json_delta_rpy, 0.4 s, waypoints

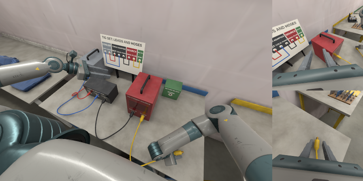R 345 -169 871, 36 -59 -72, -85 -53 0, 42. L 488 406 1227, 65 -54 -53, -64 -77 0, 46. Base. Head 25 50. Camera 124 36 1648, 58 27 -77, 42 -91 0

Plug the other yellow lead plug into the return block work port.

{"right": {"position": {"x": 5.0, "y": -7.7, "z": -34.5}, "rotation": {"roll": 0.7, "pitch": 0.4, "yaw": 0.9}}, "left": {"position": {"x": 0.1, "y": -0.4, "z": 0.0}}, "base": {"forward": 0.1, "left": 0.0, "turn_left": 0.0}, "head": {"pan": -0.2, "tilt": 0.0}}
